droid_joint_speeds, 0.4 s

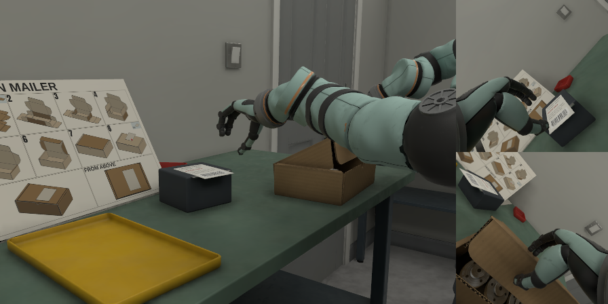R joints 64 37 -79 124 52 -118 137, 435 -50 126, 29 0 -96, 96 -1 29, 47, tips 13 8 104, 18 68 105, 4 69 105. L joints 22 53 -27 113 24 -42 56, 542 234 153, 55 -16 -82, -79 22 -57, 40, tips 13 -13 104, 18 -65 105, 3 -65 105. Torso joints 319. Base. Camera 96 916 276, 55 -82 -18, -83 -56 0

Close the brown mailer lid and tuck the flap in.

[-0.16, -0.04, -0.08, 0.07, -0.16, -0.13, 0.11, 0.52, 0.000, 0.000, 0.000, 0.000, 0.000, 0.000, 0.000, 0.000, 0.000, 0.00, 0.00, 0.00, 0.00, 0.00, 0.00, 0.00, 0.51, 0.000, 0.000, 0.000, 0.000, 0.000, 0.000, 0.000, 0.000, 0.000, 0.000, 0.000, 0.000, 0.000]
